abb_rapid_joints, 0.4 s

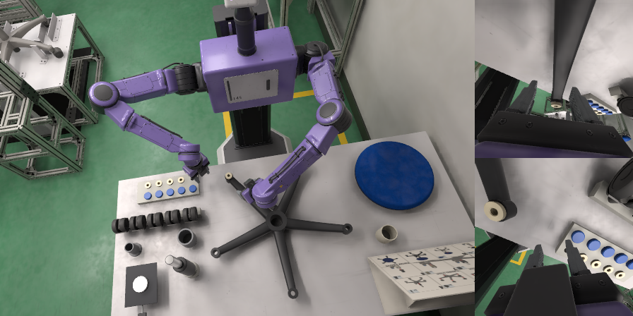R joints 142 65 19 138 -72 -71 43, 341 -261 87, 0 1 -100, 62 -79 0, 46. L joints 100 2 56 72 -9 -78 -82, 430 -81 87, -47 -29 -83, 52 -85 0, 64. Torso joints 656. Base. Camera 862 -68 1211, -45 -3 -89, 13 99 -9
T_ROB_R: MoveAbsJ [142.1,64.8,19.0,138.3,-72.5,-71.4,42.8], vmax, fine, tool0;
T_ROB_R: g_MoveTo 45.6;
T_ROB_L: MoveAbsJ [99.8,2.1,56.4,71.7,-8.6,-78.0,-82.1], vmax, fine, tool0;
T_ROB_L: g_MoveTo 64.0;
Set_torso [655.9];
Set_base [0.0,0.0,0.0];

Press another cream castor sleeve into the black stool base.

T_ROB_R: MoveAbsJ [171.5,70.4,-17.1,137.1,-76.4,-68.5,26.5], vmax, fine, tool0;
T_ROB_L: MoveAbsJ [102.2,5.0,58.1,71.0,-5.0,-98.2,-91.1], vmax, fine, tool0;
